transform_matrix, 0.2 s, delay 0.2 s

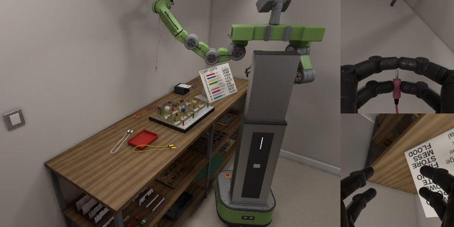R 524 -38 246, 56 11 -82, -19 98 0, 65, tips 19 -40 147, 18 41 146, -18 42 147, -18 -41 147. L 356 690 856, 98 -13 16, 3 -67 -74, 0, tips 19 7 130, 18 -4 130, -18 -12 129, -18 11 129. Base. Camera -1567 499 921, 88 8 -47, 9 -100 0
right matrix: -0.808 -0.195 0.556 0.524 -0.162 0.981 0.109 -0.038 -0.567 -0.002 -0.824 0.246; gripper: 0.065; thumb: 0.019 -0.040 0.147; index: 0.018 0.041 0.146; middle: -0.018 0.042 0.147; ring: -0.018 -0.041 0.147
left matrix: -0.208 0.034 0.978 0.356 -0.728 -0.673 -0.131 0.690 0.654 -0.739 0.165 0.856; gripper: 0.000; thumb: 0.019 0.007 0.130; index: 0.018 -0.004 0.130; middle: -0.018 -0.012 0.129; ring: -0.018 0.011 0.129
base: 0.000 0.000 0.000

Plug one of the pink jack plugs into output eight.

right matrix: -0.803 -0.198 0.562 0.527 -0.161 0.980 0.116 -0.015 -0.574 0.003 -0.819 0.255; gripper: 0.058; thumb: 0.019 -0.039 0.147; index: 0.018 0.038 0.146; middle: -0.018 0.037 0.147; ring: -0.018 -0.038 0.147
left matrix: -0.350 0.002 0.937 0.402 -0.748 -0.602 -0.278 0.605 0.564 -0.798 0.212 0.873; thumb: 0.019 0.000 0.126; index: 0.018 0.007 0.122; middle: -0.018 -0.003 0.124; ring: -0.018 0.002 0.124
